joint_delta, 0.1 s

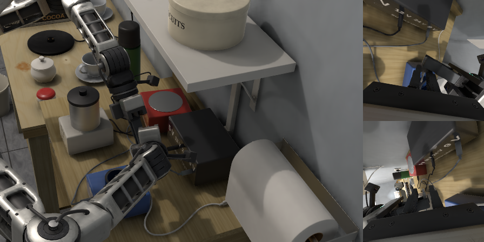R joints 94 72 -102 111 -45 36 -159, 455 -166 125, 30 81 -51, 0 -54 -84, 29. L joints 107 5 -104 90 -78 45 -94, 430 -157 125, 14 -54 -83, 0 -84 54, 15. Torso joints 430. Camera 130 -1008 954, 33 69 -64, 92 -38 6

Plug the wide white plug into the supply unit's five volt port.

R501502501500500502500500 L500500500500500500500485
